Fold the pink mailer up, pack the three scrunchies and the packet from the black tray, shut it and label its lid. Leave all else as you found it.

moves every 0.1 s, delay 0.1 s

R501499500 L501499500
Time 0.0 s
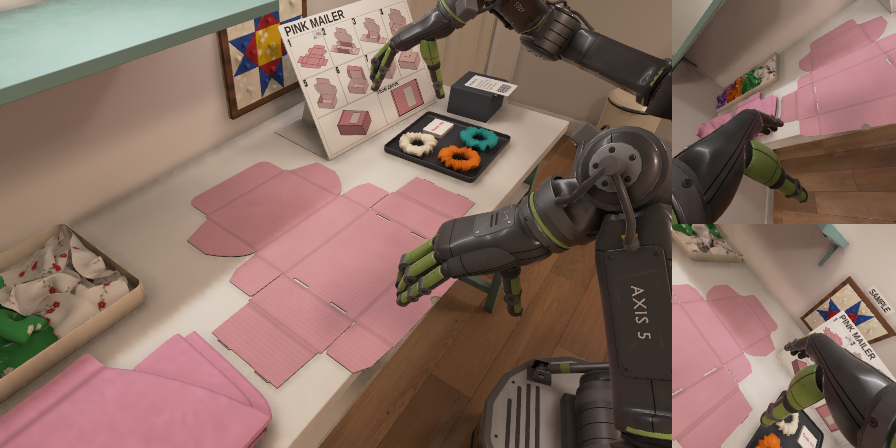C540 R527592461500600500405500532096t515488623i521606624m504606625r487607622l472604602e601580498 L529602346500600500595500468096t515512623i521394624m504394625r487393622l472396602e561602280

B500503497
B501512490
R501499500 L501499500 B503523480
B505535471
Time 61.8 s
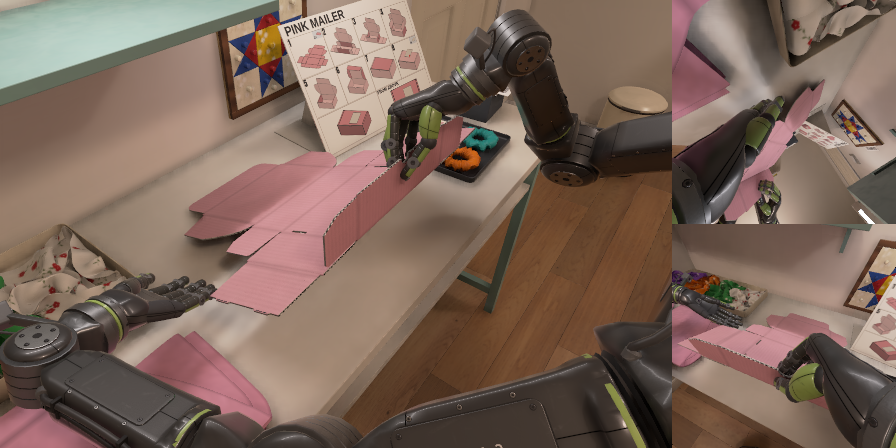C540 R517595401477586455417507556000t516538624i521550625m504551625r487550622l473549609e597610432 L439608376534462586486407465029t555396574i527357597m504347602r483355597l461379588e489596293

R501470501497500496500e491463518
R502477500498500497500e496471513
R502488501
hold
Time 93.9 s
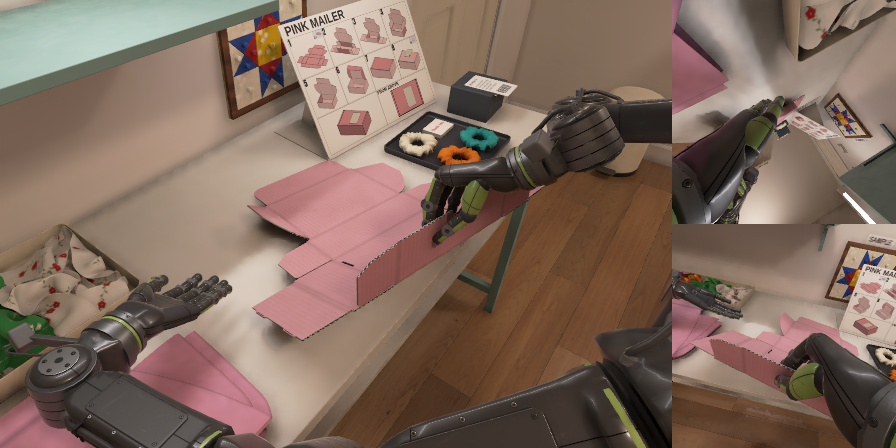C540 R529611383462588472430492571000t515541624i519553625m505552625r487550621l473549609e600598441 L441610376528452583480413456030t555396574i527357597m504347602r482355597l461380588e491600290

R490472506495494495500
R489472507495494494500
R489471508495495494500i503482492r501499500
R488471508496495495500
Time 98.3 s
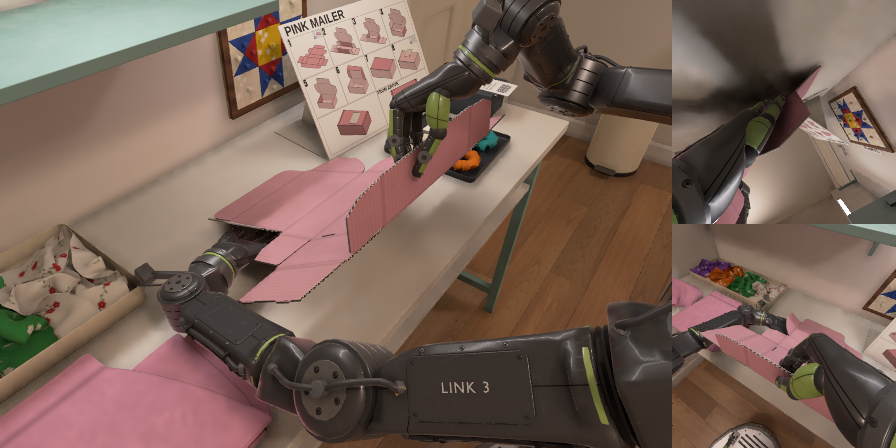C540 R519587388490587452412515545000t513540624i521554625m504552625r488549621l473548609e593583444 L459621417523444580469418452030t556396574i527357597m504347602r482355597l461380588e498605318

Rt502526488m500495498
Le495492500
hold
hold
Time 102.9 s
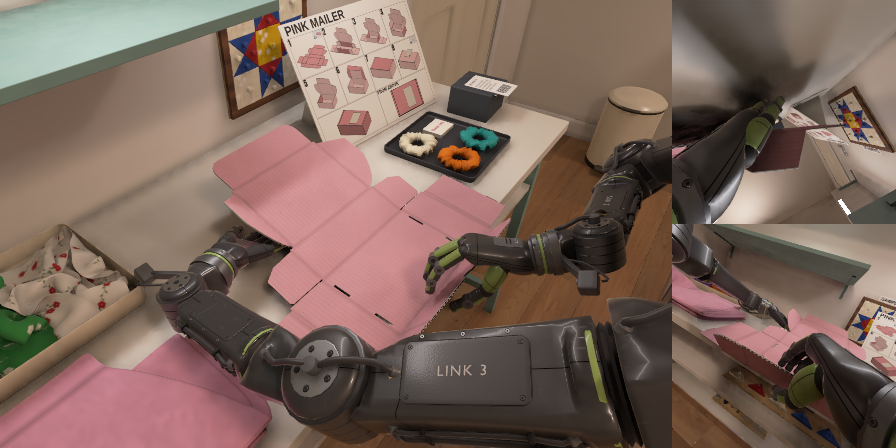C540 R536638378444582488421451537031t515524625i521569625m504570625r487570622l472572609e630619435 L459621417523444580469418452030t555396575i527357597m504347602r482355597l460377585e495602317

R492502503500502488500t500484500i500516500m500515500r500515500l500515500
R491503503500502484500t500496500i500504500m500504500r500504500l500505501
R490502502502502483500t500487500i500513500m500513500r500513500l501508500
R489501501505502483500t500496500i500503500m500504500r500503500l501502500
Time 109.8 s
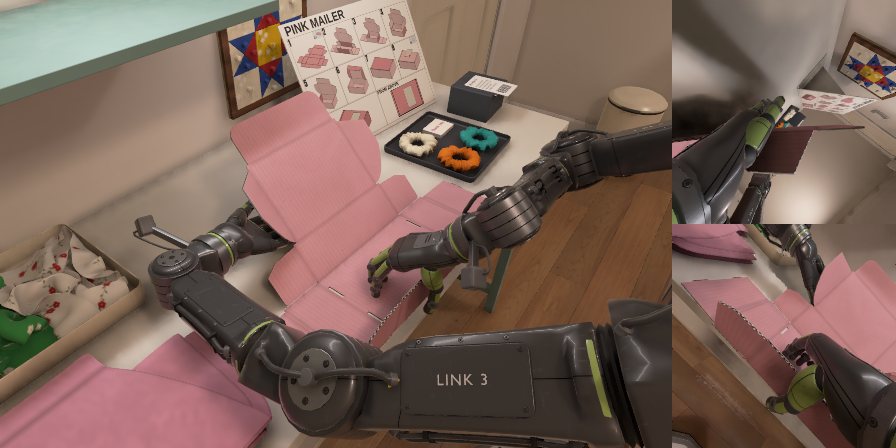C540 R521645382494600502408494540071t515507625i521592626m504594625r487590622l472592608e596611429 L471612413559448562487418444030t556396575i527357597m504347602r482355597l460377585e495601317

Rt501503500i500496500m500497501r500497500l500498501 L516490495504511511500
Ri500496500l500498501 L515491495505510510500l499502502
Rt500503500i500495500m500497501r500498500l500498500 L515491495505510510500
Rm500496501r500498500l500498500 L515492494505510510500
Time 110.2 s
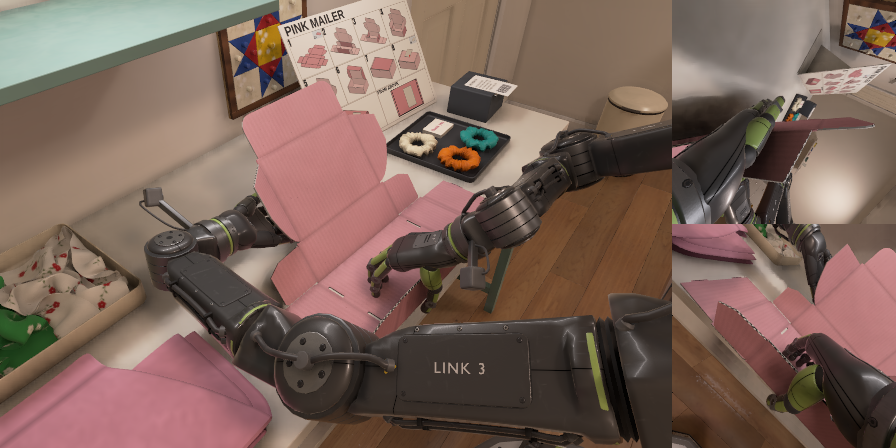C540 R521645382494600502409494540066t515511625i521590626m504593625r487587622l472589609e596611429 L478608410577456546492421439030t556396575i527357597m504347602r482355597l460377585e494598319

Rt500503499i500495500m500496500r500498500l500498500 L516492494505511510500
Ri500495500m500495500r500498500l500498500 L516493493505511510500l500502502
Rt500503499i500494500m500495500r500497500l500498500 L515493493505510510500l500502503
Rt500503500i500493500m500494501r500497500l500497500 L515494492505510510500
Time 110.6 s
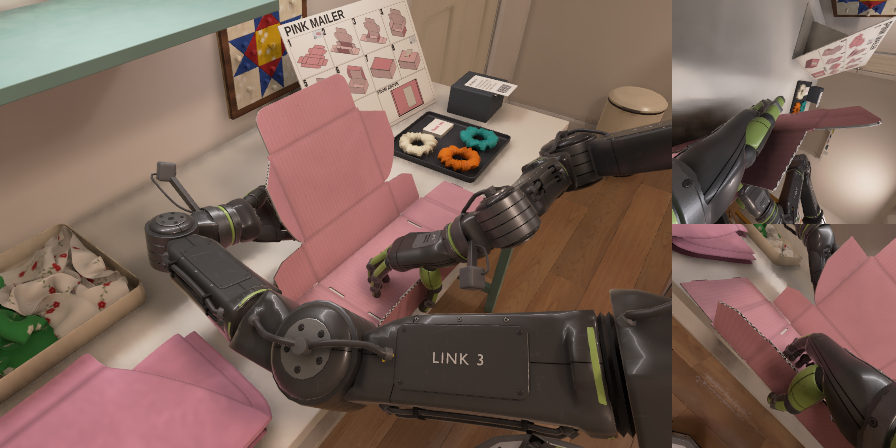C540 R521645383494600502409494540062t515513624i521588625m504592625r487585622l472586609e596611429 L485606406590466529494425434030t556396575i527357597m504347602r482355597l459377585e493595321

Rr500497500 L515494492506511510500
Rt500504500i500493500m500494500 L515495492506511509500l501501502
Rt500506500i500493500m500493500r500498500l500499500 L515496492506511509500l501501501
Rt500507499i500493500 L515497491506511510500
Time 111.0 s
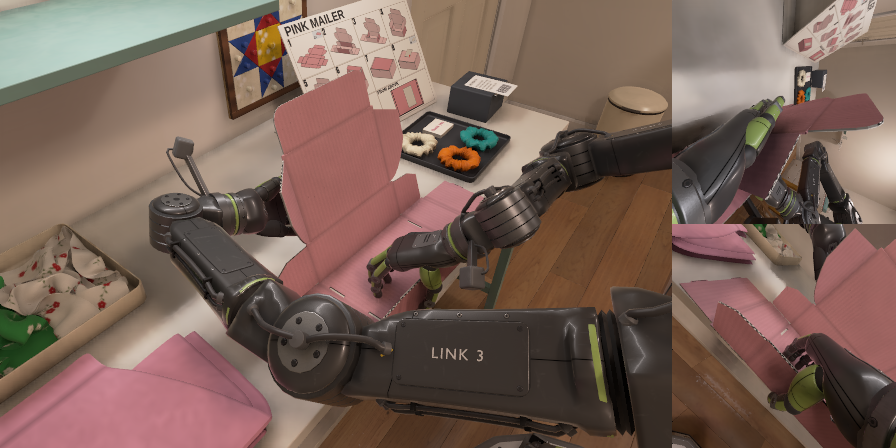C540 R521645383494600502409494540060t515514624i521586625m504591625r487581622l472583609e596611429 L491605402597479512494431428030t555396575i527357597m504347602r482355597l459377585e493593321

Rt500509499i500492500m500494500l500499500 L514497490506510509500e497494497
Rt500510499i500491500m500494500r500499500 L513498490506510509500
Rt500511499i500490500m500493500l500499500 L513499490506511509500l500503504
Rt500509499i500491500r500499500 L513501490506511509500
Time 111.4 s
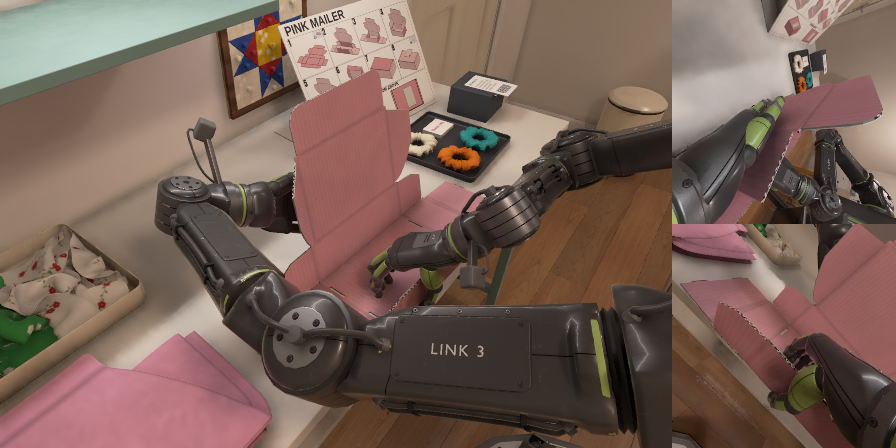C540 R521645382494600502409494540057t515515624i521586625m504587624r487580622l472582609e596611429 L496605397600493495492437423030t555396575i527357597m504347602r482355597l460376583e491591320

Rt500506500i500492500m500496501 L513501489506511509500
Rt500504500i500494500 L514502488507510509500
Rt500502500i500495500m500498501 L515503487508509509500l501503504
Rt500501500 L515504486508509510500
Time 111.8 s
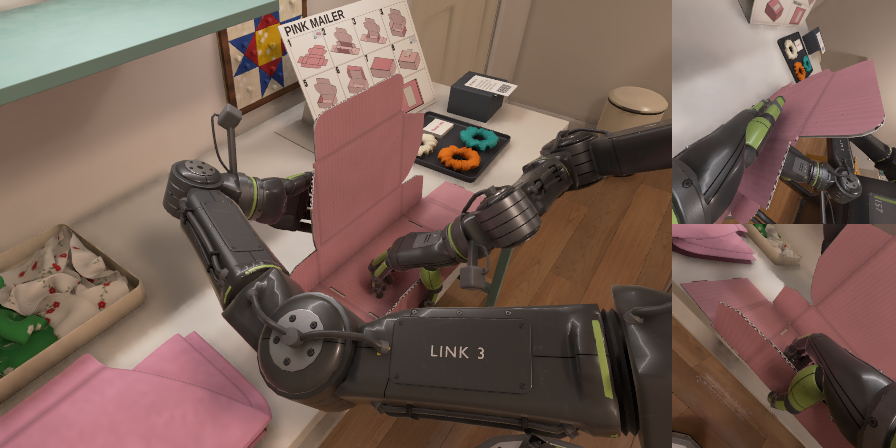C540 R521645382494600502409494540056t515514625i521585625m504586625r488579622l472581609e596611429 L501606392597509480488443419030t555396575i527357597m504347602r482355597l459376584e491591318

Ri500497500 L514504486508508510500
Rt499500500m500499501 L513504486508508510500l501503503
L513505486508509509500
Rt500499500 L513507487508508510500l501502502
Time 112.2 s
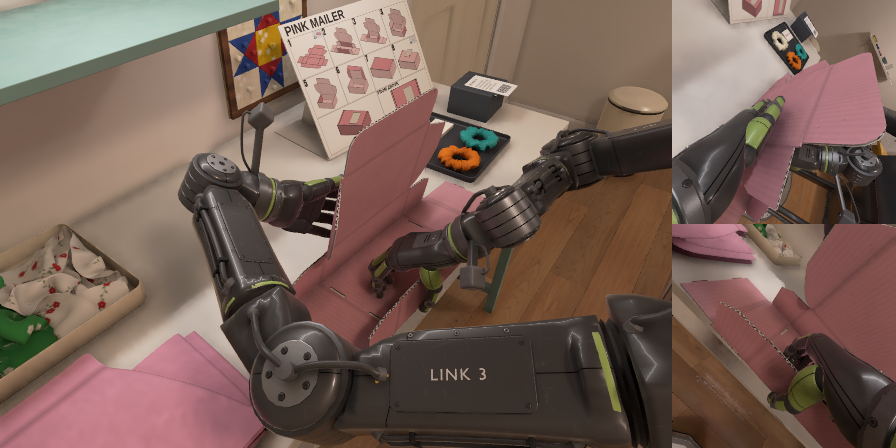C540 R521645382494600502409494540057t515513625i521585625m504586625r488579622l472581609e596611429 L506609386591527470486452413030t555396575i527357597m504347602r482355597l460378586e490593311

L514508487509507511500l501502502e497502483
L513509487509507511500l501501501
Rt500501500 L513510488508506510500r501501502
Rt500502500 L510509491506505509500l500500499
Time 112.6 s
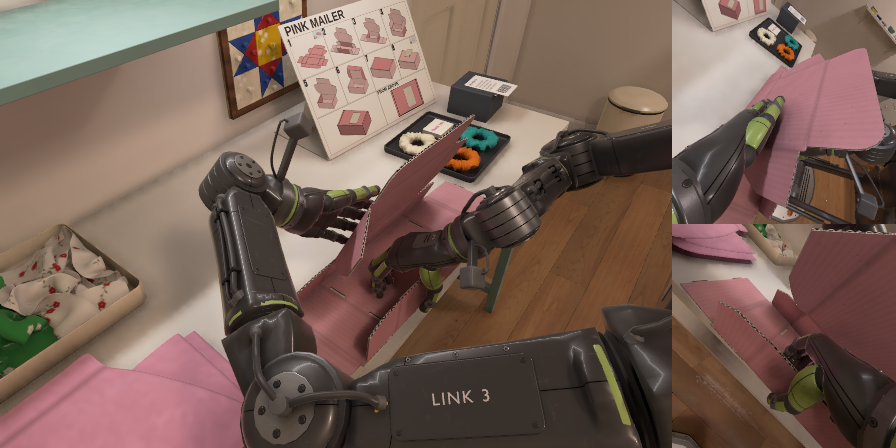C540 R521645382494600502409494540058t515512625i521585625m504586625r488579622l472581609e596611429 L510613380582546465483461409030t555396575i527357597m504346601r482354596l461379588e489594304

L508508493505504507500m500501502r501501501
Rl500499500 Lr501504504l499498498
Rr500499500 L502501499500501501500m500502502r500502501
Lm500501500r500500499l499498499
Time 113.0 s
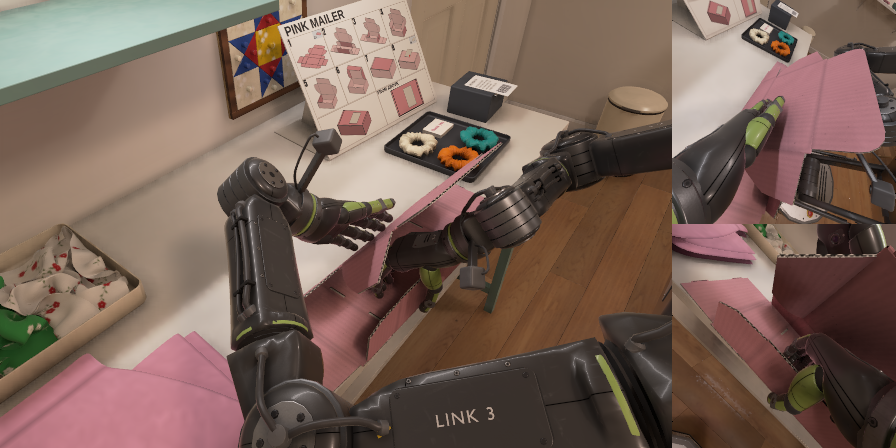C540 R521645382494600502409494540057t515513625i520585625m504586625r488579622l472581609e596611429 L513617377575557466483467407030t555396575i527357597m504346602r483356599l461379586e489595299

Rt500501500 Lr500499497
L502500500500501500500r500499497
L503501499501501501500r499499497
L504503497502502503500r499499496
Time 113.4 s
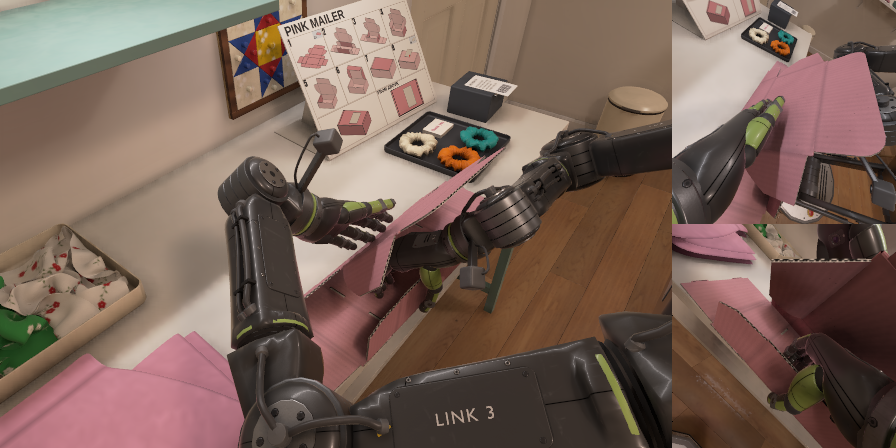C540 R521645382494600502409494540057t515513625i521585625m504586625r488579622l472580609e596611429 L513617377574557465482467407029t555396575i527357597m504347602r483357600l460377585e489595299

L505505495503503505500
L506507495503503506500m500501501r500500496
L506508495503503505500m500501502r500501498
L506508495502503504500r500501501
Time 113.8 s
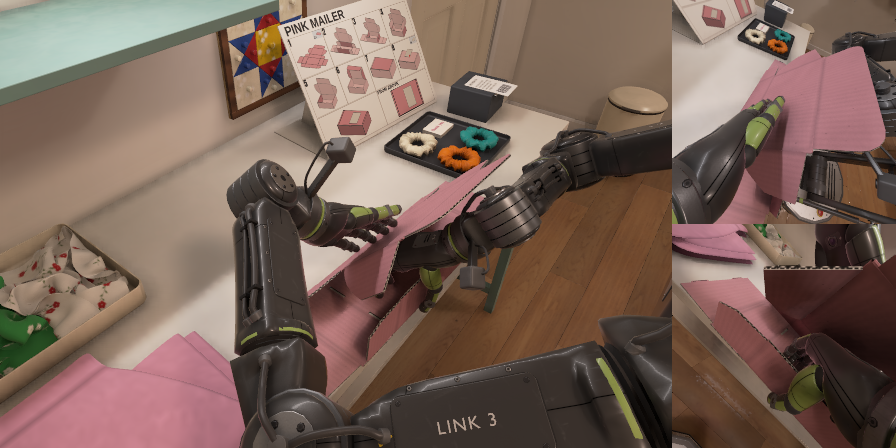C540 R521645382494600502409494540057t515513625i521585625m504586625r488579622l472580609e596611429 L514619376570563465481469407030t555396575i527357597m504346601r482356596l460377585e489596297

L506507496501502503500m500501502r500499502
L505506497
hold
Lm499504505r500501502
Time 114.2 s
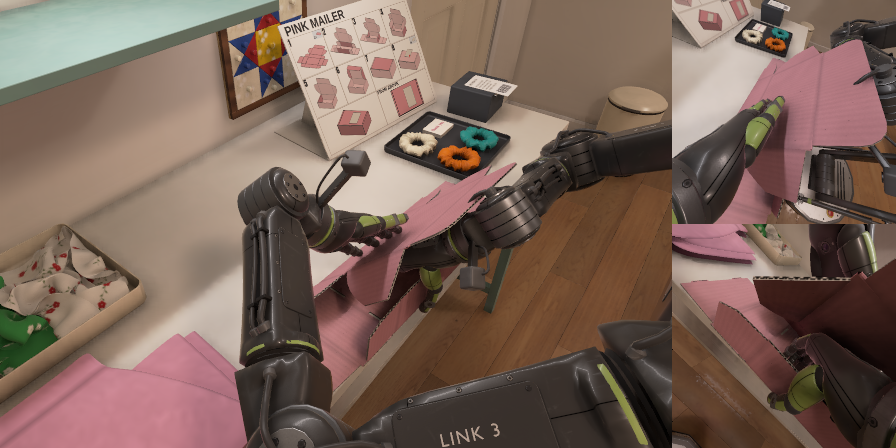C540 R521645382494600502409494540057t515513625i520585625m504586625r488579622l472580609e596611429 L516622374565568467481473406031t555396575i527357597m505344599r482354595l460377585e489596294

Lm499505506r500502503
hold
Lm499506507
L504502499r500503503
Lm498506507r500503504
Lr499502503
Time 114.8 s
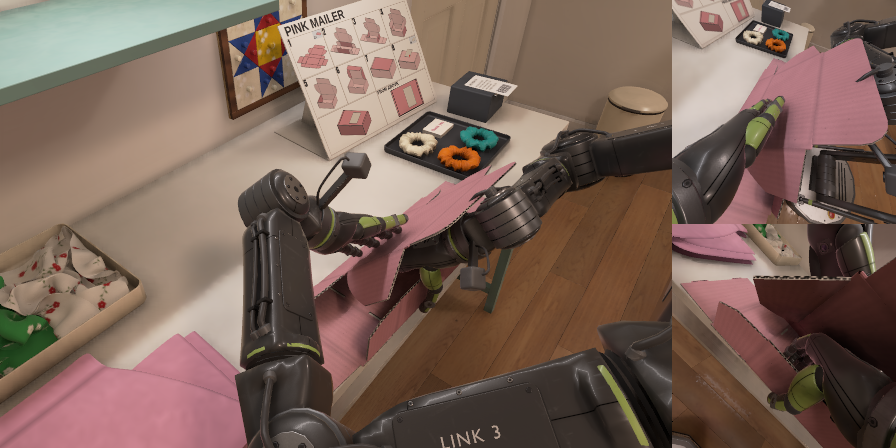C540 R521645382494600502409494540057t515513625i520585625m504586625r488579622l472580609e596611429 L516623374565569468482473405031t555396575i527357597m505344599r483354596l460377585e489597294

hold
Lr500505505
Lm498506507r500506506
R503506501 Lr500504504
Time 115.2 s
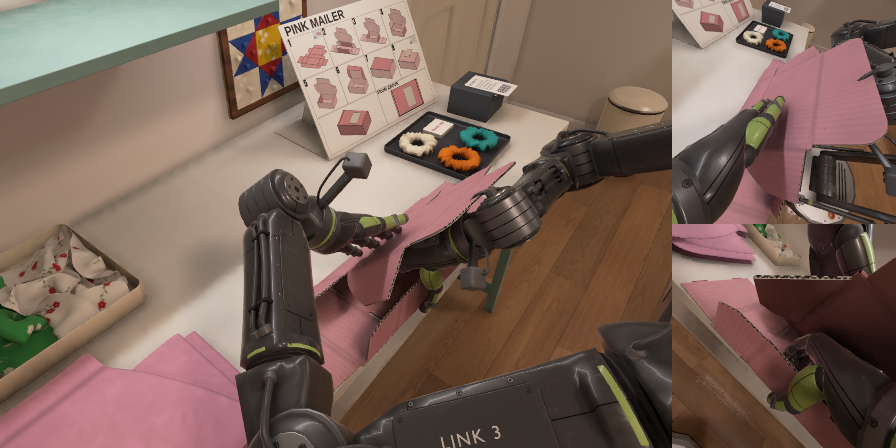C540 R521645382494600502409494540057t515513625i520585625m504586625r488579622l472580609e596611429 L516623374565569468482473405031t555396575i527357597m505345600r482354597l460377585e489597293

Lr500502502
Lm498507507r500502502
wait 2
L503502498m499508508
hold
Lr500503503
Lm498508509
hold
Lm498509509
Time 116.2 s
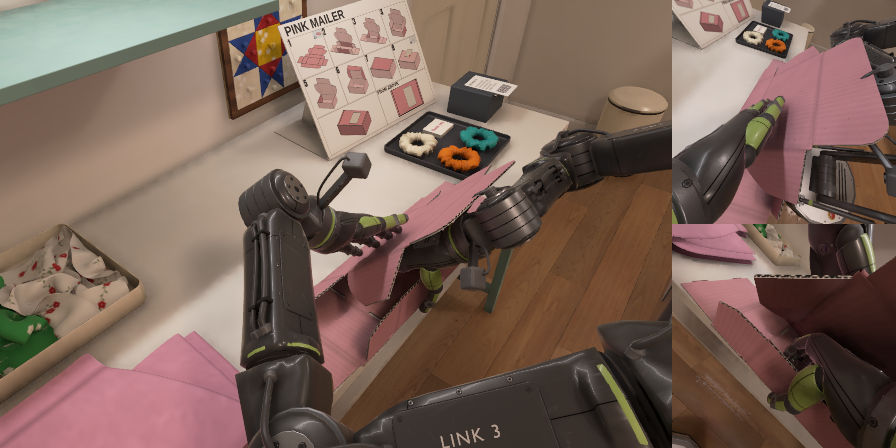C540 R521645382494600502409494540057t515513625i520585625m504586625r488579622l472580609e596611429 L516623374565569468481473405030t555396575i527357597m504346600r482355597l460377585e490597294

Lr500503504
Lm499509509r501503504
Lm499509510r501503503
Lm499510510
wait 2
Lm498510510r500503504
Lr500502503
Lm498510511
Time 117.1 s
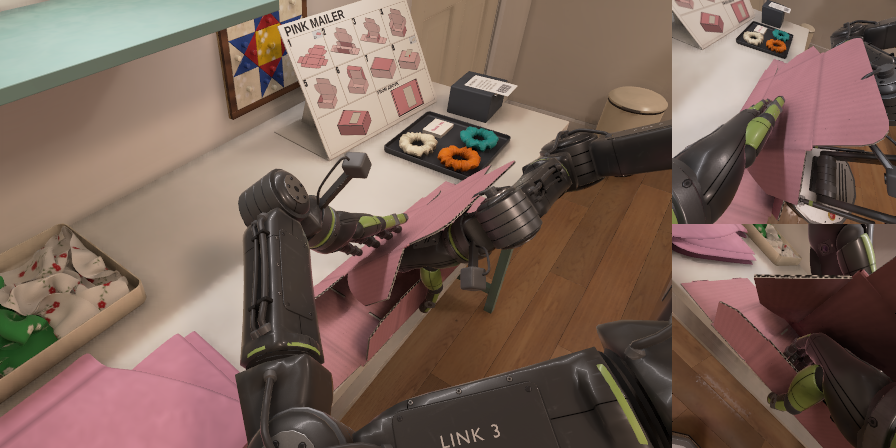C540 R521645382494600502409494540057t515513625i520585625m504586625r488579622l472580609e596611429 L516623374565569468482474405030t555396575i527357597m504346601r482356598l460377585e489597294

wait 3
Lm499509509r501502502
hold
hold
Lm498510510
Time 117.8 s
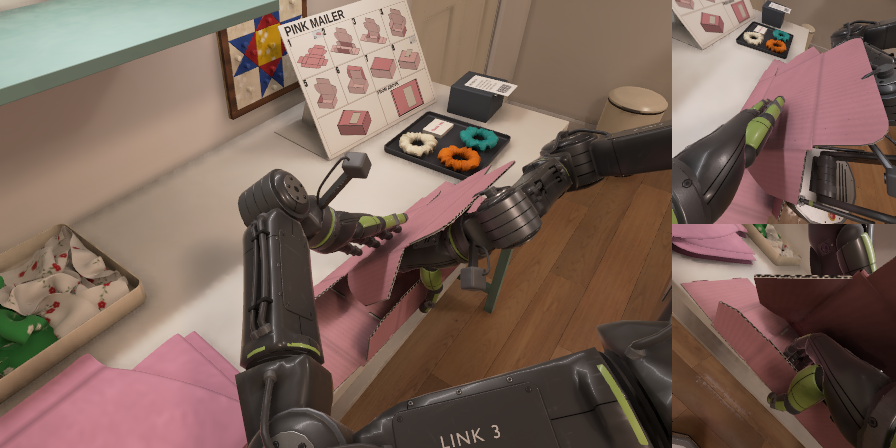C540 R521645382494600502409494540057t515513625i520585625m504586625r488579622l472580609e596611429 L516623374565569468482474405030t555396575i527357597m504346602r482356598l460377585e490597294

Lr500502502
hold
Lr500501501
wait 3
L500496501495500496500m498511510
L496490506493499493500
L491485510491497490500m499510509
L489484512489495487500m500506506r500499499
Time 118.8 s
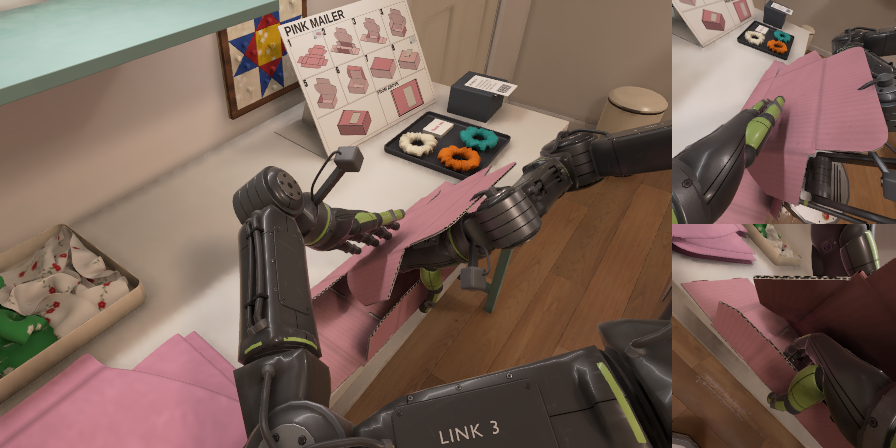C540 R521645382494600502409494540057t515513625i520585625m504586625r488578622l472580609e596611429 L515621375569564467482471406028t555396575i527357597m503351606r483356599l460377585e489596296

L488484514489493486500
L489485514489493486500
L488486514490493487500
L488487515490492487500m500499500
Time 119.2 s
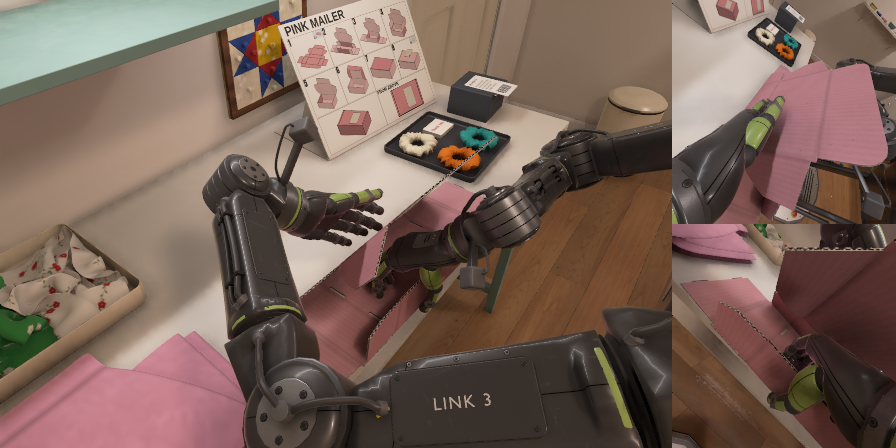C540 R521645382494600502409494540057t515513625i521585625m504586625r488578622l472580609e596611429 L510613381583544466484460410025t555396575i527357597m504356611r482355598l460377585e489594305

L488489515489491487500m501498499
L488491515489491488500m501498498
L487493515490491488500m500497497
L488494515491490488500m500497496
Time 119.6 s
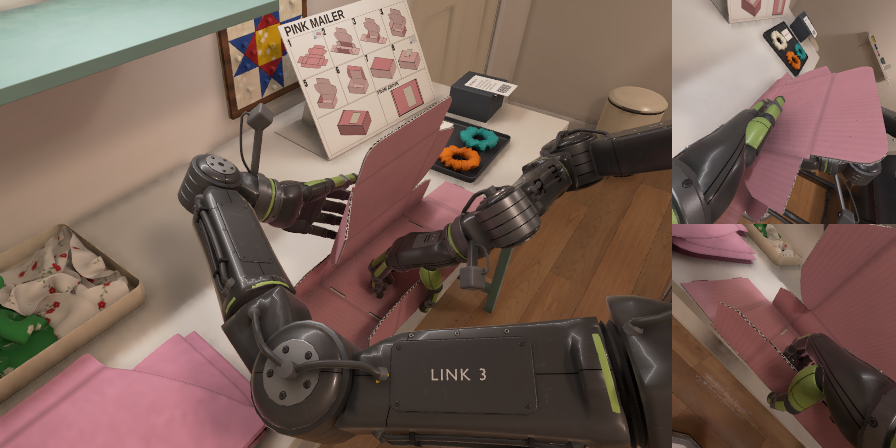C540 R521645382495600502409494540057t515513625i521585625m504586625r488578622l472580609e596611429 L505609387593524471486451414026t555396575i527357597m504354610r482355598l460377585e490593313

L488495514491489489500m500494493
L488496513491489489500
L488497513492489489500
L488498513492488489500e501498505
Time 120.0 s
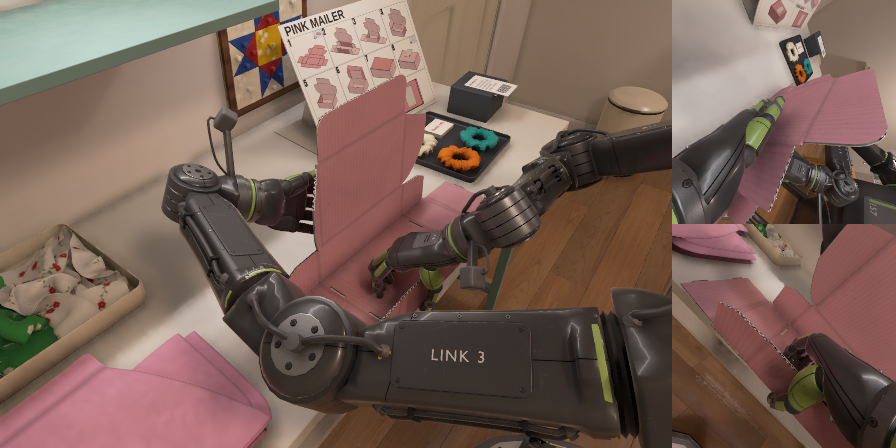C540 R521645382495600502409494540057t515513625i521585625m504586625r488579622l472580609e596611429 L499605394599502486489440421029t555396575i527357597m504348603r482355598l460377585e491592319

L488500513492487489500
L487501512492487489500
L486501509494488489500
L485501504495489492500
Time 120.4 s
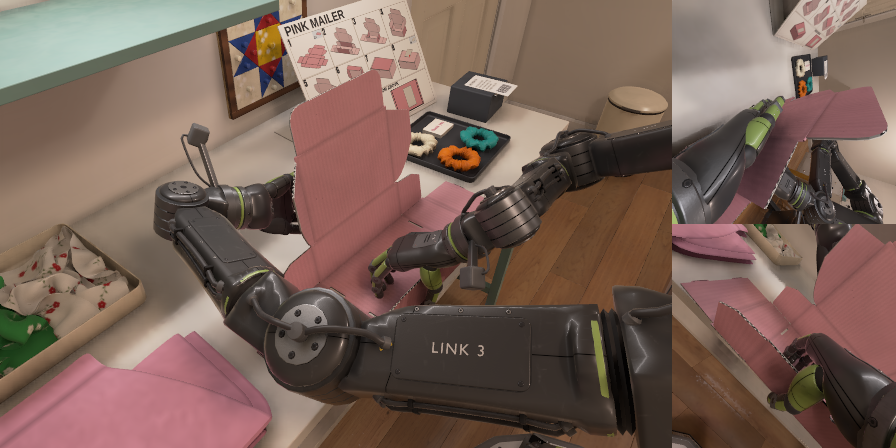C540 R521645382495600502409494540057t515513625i521585625m504586625r488578622l472580609e596611429 L493605401599484505493432427029t555396575i527357597m504347602r482355598l460377585e492592321

L482506489498492497500
L479509474502495502500
L480513466504497504500
L483516466504499504500
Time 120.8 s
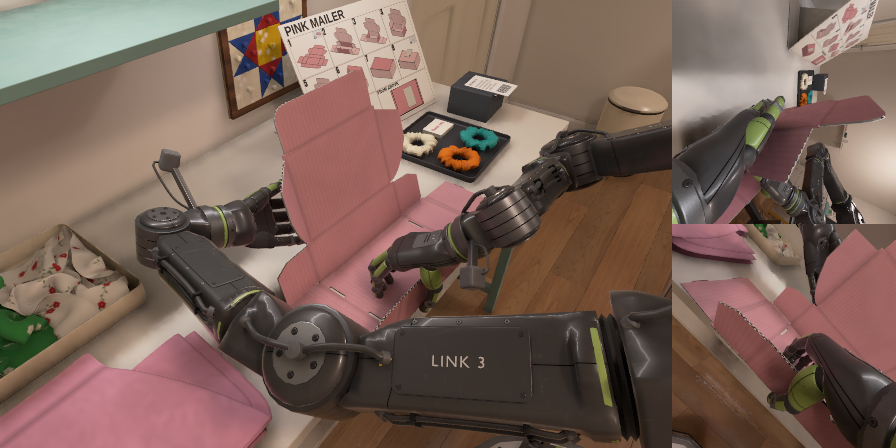C540 R521645382494600502408494540057t515513625i521585625m504586625r488578622l472580609e596611429 L486607399596478517497430428029t555396575i527357597m504347602r482355598l460377585e491594316

L486517468503500504500
L489516468503500504500
L492514469503501504500
L495514471502502503500
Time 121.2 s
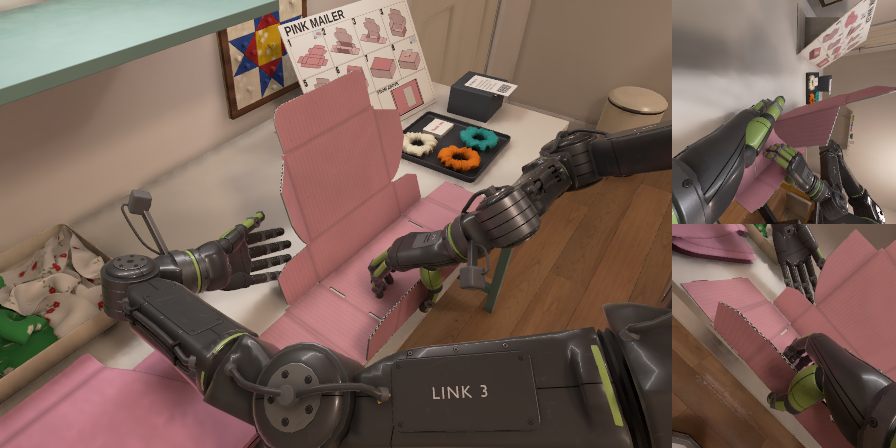C540 R521645382495600502409494540057t515513625i521585625m504586625r488579622l472580609e596611429 L478614384597483518502434425029t556396575i527357597m504347602r482355598l460377585e490596308

L498511477502502503500
L500508483e499499489
L501503490500501501500
hold
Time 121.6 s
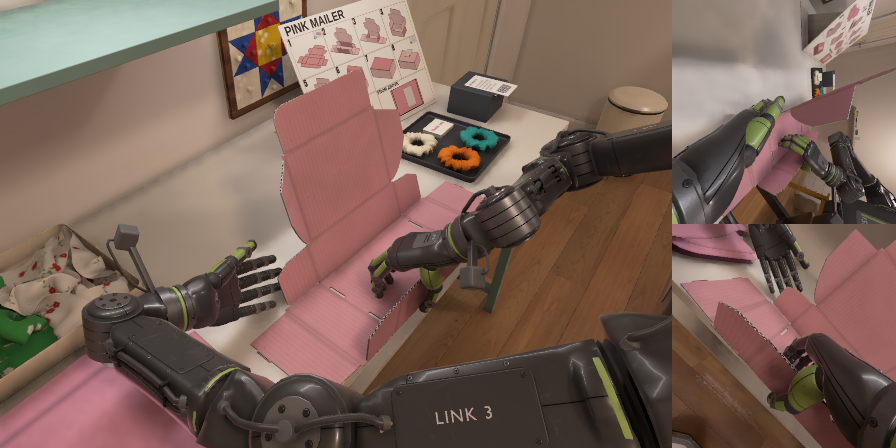C540 R521645382495600502409494540057t515513625i521585625m504586625r488578622l472580609e596611429 L476620372598487515504437422029t556396575i527357597m504347602r482355598l460377585e490597302

hold
hold
hold
R503507501 L504500498
R503508501 L507501496
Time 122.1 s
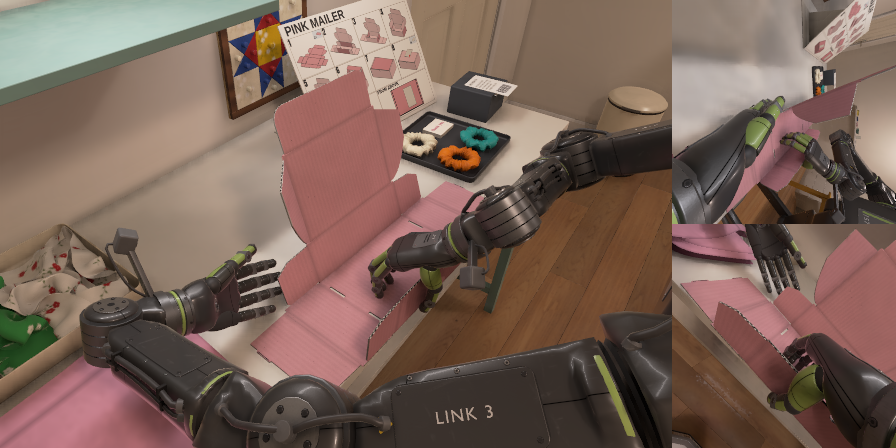C540 R521645382495600502409494540057t515513625i521585625m504586625r488578622l472580609e596611429 L476620371598487515504437422029t556396575i527357597m504347602r482355598l460377585e490597302

L510500494501501502500
Rt499500500 L512498493501503503500
L513496493502503504500
L514495493502503505500
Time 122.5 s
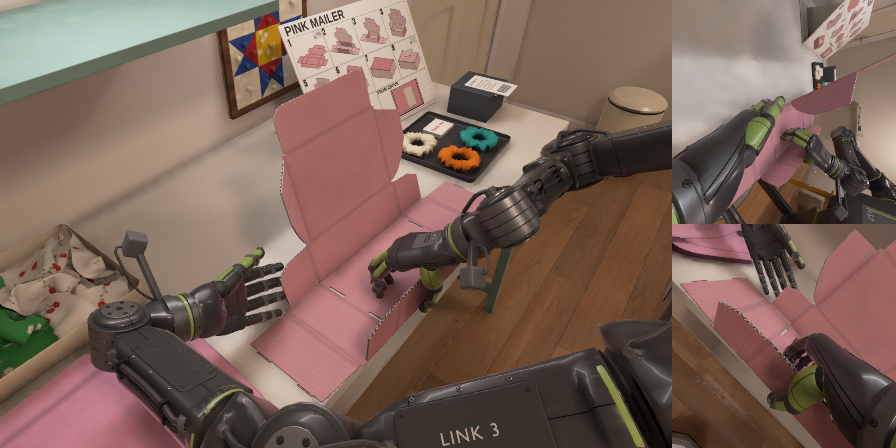C540 R521645382494600502409494540057t515513625i520584625m504585625r488578622l472580609e596611429 L480621369599490513503438422029t556396575i527357597m504347602r483355597l460377585e490598296

L515495493502503505500
Rt500501500 L515497493502503505500
L515497494502502506500m500501501
L516497495502500506500
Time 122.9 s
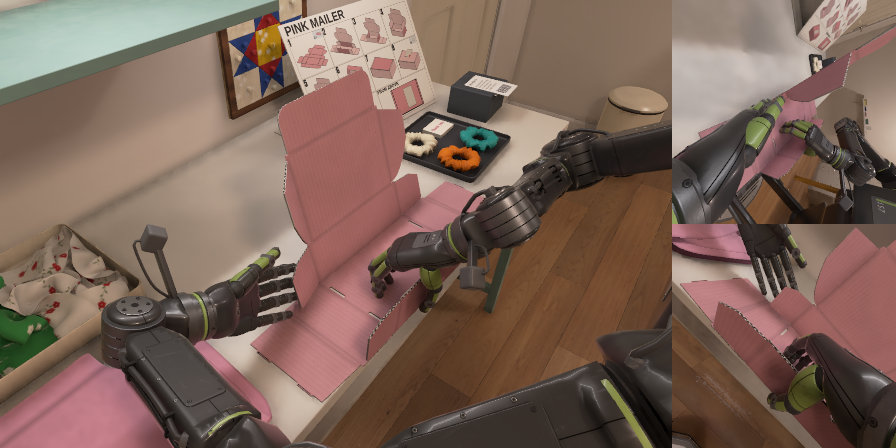C540 R521645382494600502409494540057t515512625i520584625m504585625r488578622l472580609e596611429 L485620365600497508505441420030t556396575i527357597m504346601r482355597l460377585e491599288

L516497497502499506500m500501502
L516498497502499505500
L516498498502498505500
L517497500502497505500
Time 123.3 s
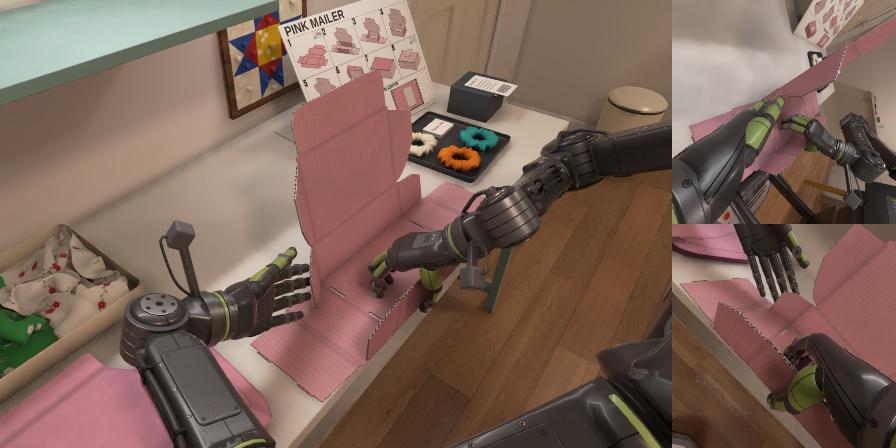C540 R521645382494600502409494540057t515512625i520584625m504585625r488578622l472580609e596611429 L492619363599506509511444418030t556396575i527356596m504346601r482355597l460377585e493599279

L517497502501497504500m501501501
L517498503500497503500i500501501
L517498504500497503500
L517498504500497503500i500501502m501501501
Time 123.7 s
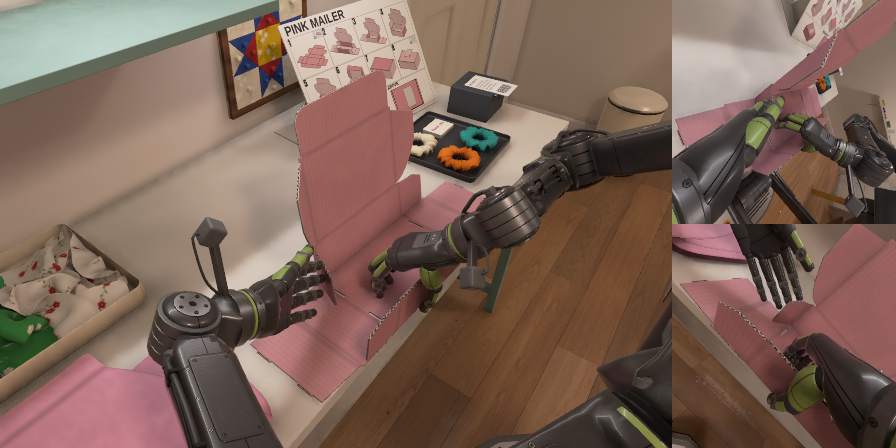C540 R521645382494600502409494540057t515512625i520584625m504585625r488578622l472580609e596611429 L498619364598512514518446418030t556396575i527356596m504346602r482355597l460377585e494598272

L515498506500497502500
L513499509500496502500
L512500511500496503500
L511500512500496503500i501502502
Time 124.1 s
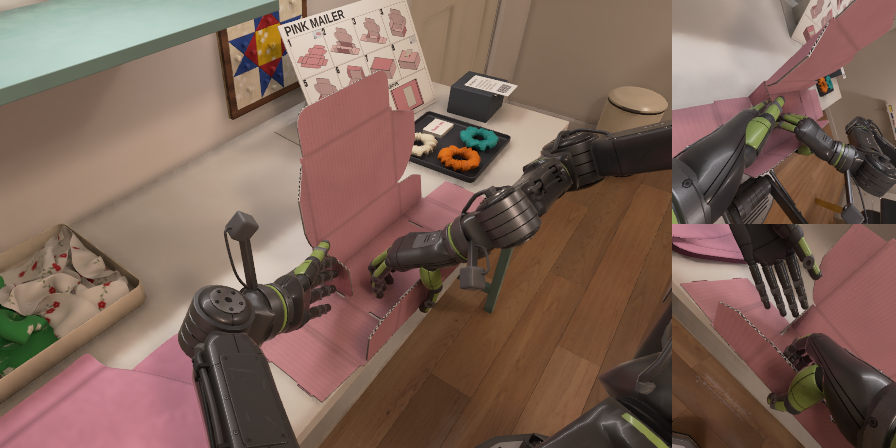C540 R521645382494600502409494540057t515512625i520584625m504585625r488579622l472580609e596611429 L505619367597516519525447419030t555396575i526356597m505347603r482355597l460377585e495597268

L511501512500495503500m500499499e499497498
L511502513500495503500i500500499
L510501513499495503500m499500500
L509501514499495503500i499499498
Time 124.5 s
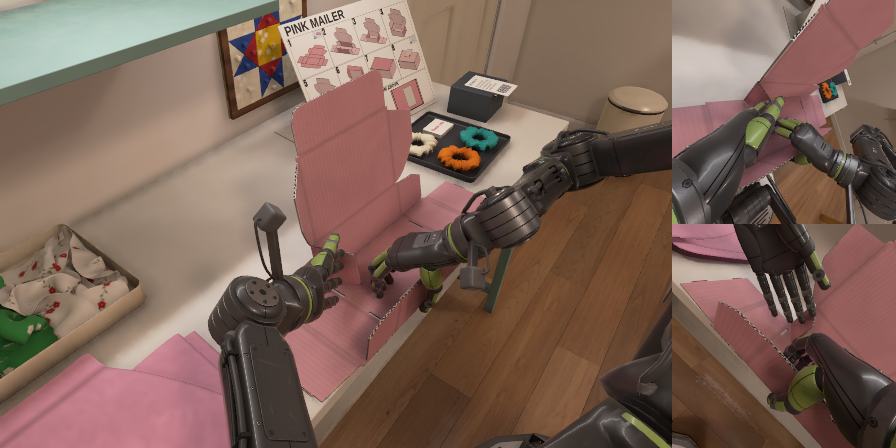C540 R521645382494600502409494540057t515512625i520584625m504585625r488578622l472580609e596611430 L508619371595520526532448421029t555396575i528358599m505347602r482355597l460377585e495597267

L506501512499496502500i500499499
L505501508500497501500
L503501505500498501500
Lm501500500
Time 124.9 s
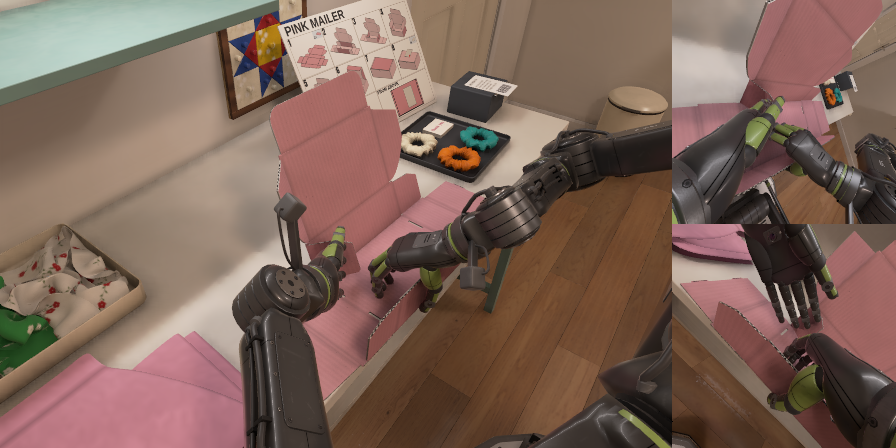C540 R521645382494600502409494540057t515512625i520584625m504585625r488578622l472580609e596611429 L511620377592524532540449424030t555396575i527357596m504347602r482355597l460377585e495597268

L500499501
hold
hold
hold
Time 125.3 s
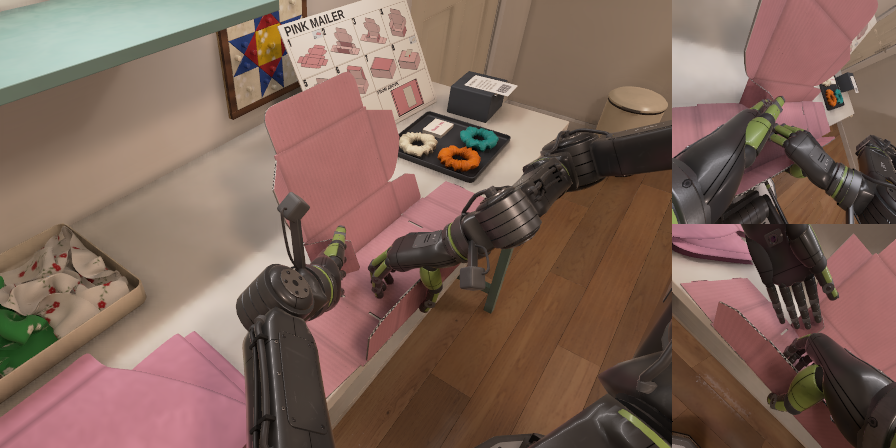C540 R521645382494600502409494540057t515512625i520584625m504585625r488578622l472580609e596611429 L512620377591524533541449424030t555396575i527357597m504347602r482355597l460377585e495597268

L501500501
L500501501
hold
hold
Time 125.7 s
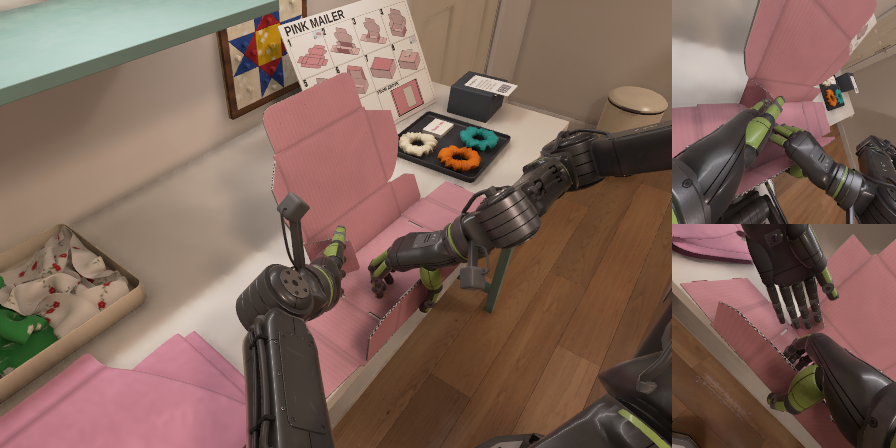C540 R521645382494600502409494540057t515512625i520584625m504585625r488578622l472580609e596611429 L512620377591524533541449424030t555396575i527357597m504347602r482355597l460377585e495597268

L501499501
hold
L499498498500502499500
L496497493500504498500
L492497486501506497500
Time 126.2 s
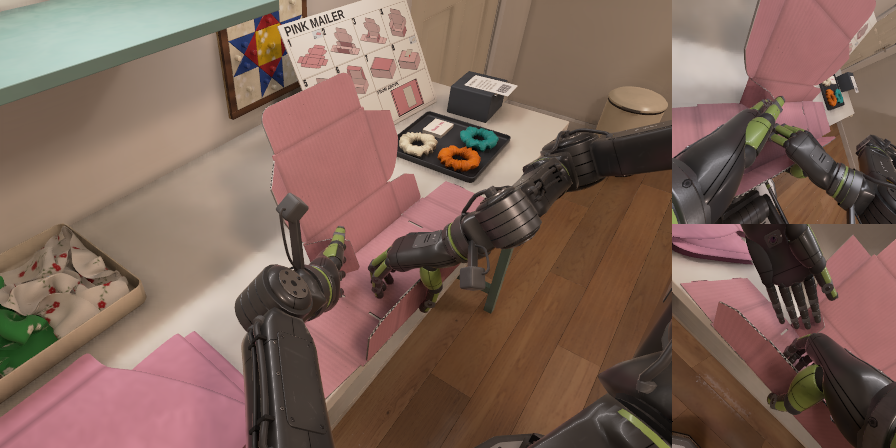C540 R521645382494600502409494540057t515512625i520584625m504585625r488578622l472580609e596611429 L511621377592524532540448424030t555396575i527357597m504347602r482355597l460377585e495597269

L487497480501508495500
L481497479501509494500
L477498484501509494500
L477499482501508497500
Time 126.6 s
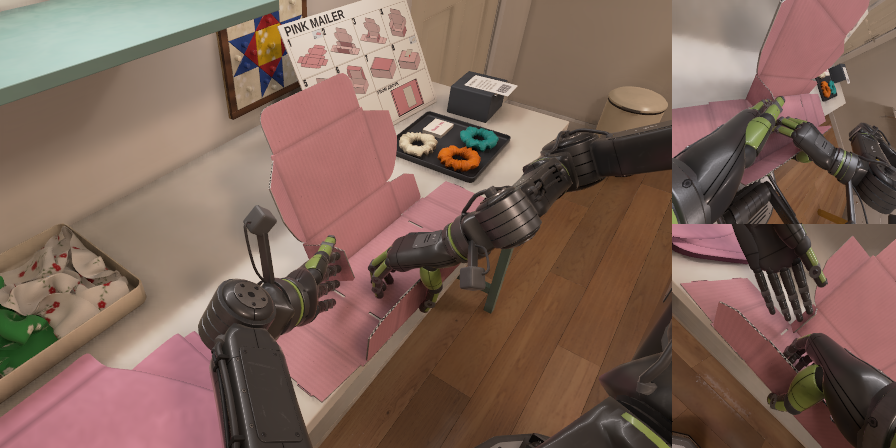C540 R521645382494600502409494540057t515512625i520584625m504585625r488578622l472580609e596611429 L506619369596517522528447420030t555396575i527357597m505347602r482355597l460377585e495597268

L482501474502506501500
L488503466504505504500
L492506461504503506500
L501506458504502506500
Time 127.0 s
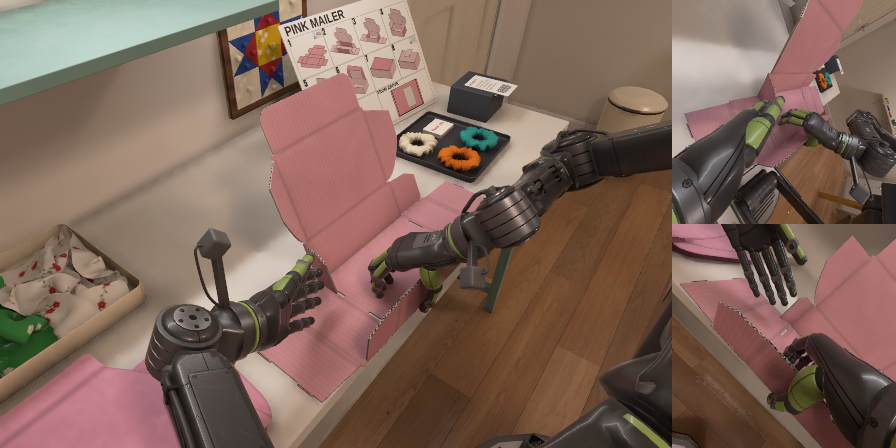C540 R521645382494600502409494540057t515512625i521584625m504585625r488578622l472580609e596611429 L497620357598516513520450416030t555396575i527357597m505347602r482355597l460377585e496596266

L514506455503501505500e514474458
L525506456502501504500
L530506461502501503500
L531505470501501502500
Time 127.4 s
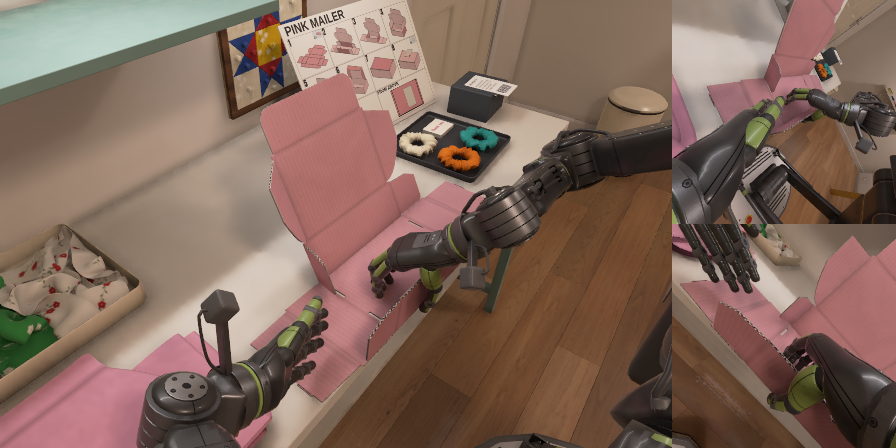C540 R521645382494600502409494540057t515512625i520584625m504585625r488578622l472580609e596611430 L502623338596523513522456413030t555396575i527357597m505347602r482355597l460377585e501586249

L532504479500501502500
L531503489500501501500
L529503501
L523502509
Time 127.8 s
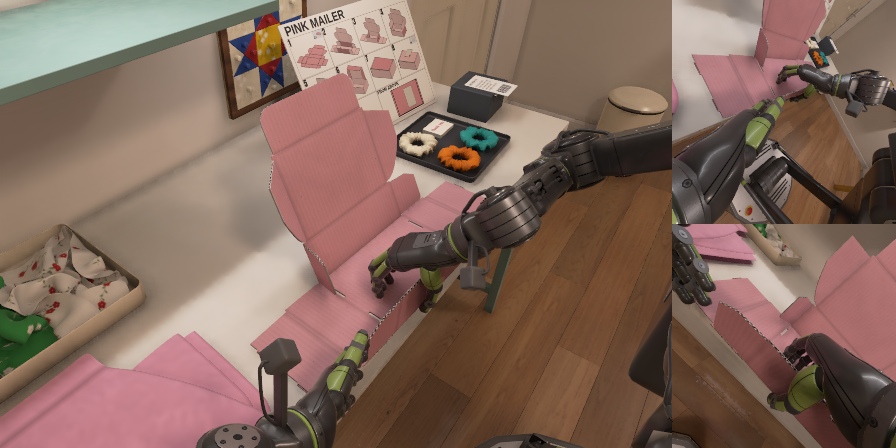C540 R521645382494600502409494540057t515513625i520584625m504586625r488578622l472580609e596611430 L515625328596526512523458412030t555396575i527357597m505347602r482355597l460377585e506572240

L514501512
L505501512
L499501510
L494501509500501500500
